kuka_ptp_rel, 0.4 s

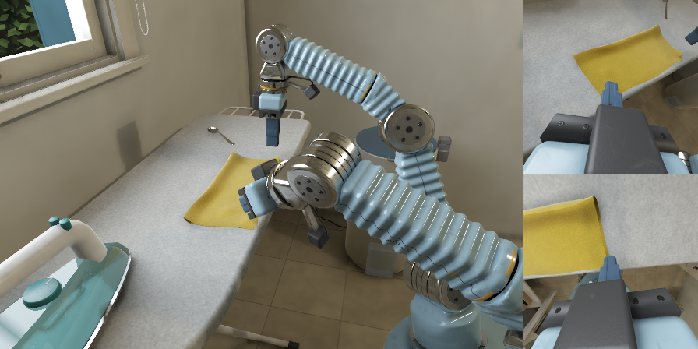R joints 8 -1 -29 53 -18 111 -5, 275 -559 930, 4 -4 -100, -66 -75 0, 0. L joints -45 53 30 36 -15 63 -23, 445 -350 930, 12 -78 -62, -99 -15 0, 0. Torso joints 238. Camera 663 128 1279, -40 -78 -49, -88 48 -4

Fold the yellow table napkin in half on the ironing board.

R: PTP_REL {A1 0.23, A2 -2.83, A3 0.01, A4 6.94, A5 -0.85, A6 -4.53, A7 0.54}
R: GRIP(0.3)
L: PTP_REL {A1 -0.29, A2 1.77, A3 -0.36, A4 0.76, A5 -0.24, A6 -2.50, A7 -0.02}
